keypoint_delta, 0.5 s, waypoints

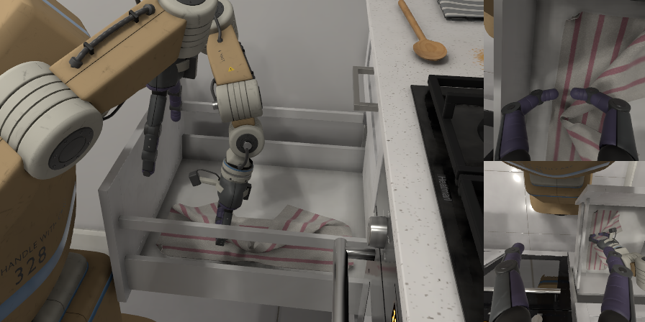R -114 411 691, -12 99 2, 15 0 99, 126, tips 0 -74 146, 0 74 147. L -51 759 874, -24 96 -10, -5 9 99, 17, tips 0 17 130, 0 -16 130. Camera 1245, 0 55 84, 100 0 0

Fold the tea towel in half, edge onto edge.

R500500500 L449531520429469492447475485t500500500i500500500
